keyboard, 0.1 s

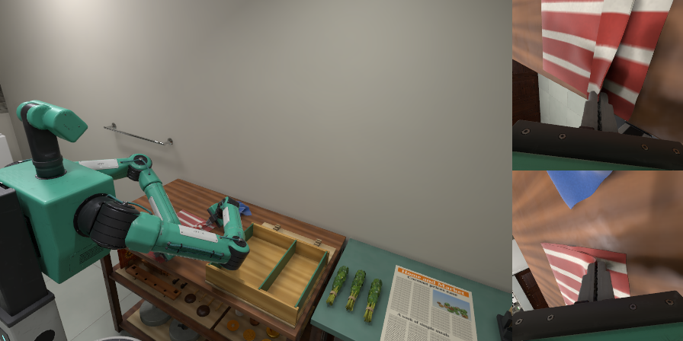R -200 890 1285, -55 74 38, 61 67 -43, 2. L -390 890 1032, -54 75 39, 61 67 -43, 2. Base. Camera 912, 2 41 91, 100 -5 0

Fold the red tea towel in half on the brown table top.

R> z3 L> s1 x2
